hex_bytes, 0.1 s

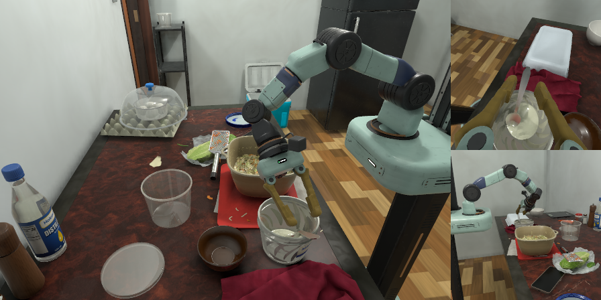R 142 379 392, 35 62 -70, -94 21 -28, 34. Camera 1281, -1 51 86, 100 1 0

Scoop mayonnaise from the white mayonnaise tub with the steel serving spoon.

800800800800800800A8F
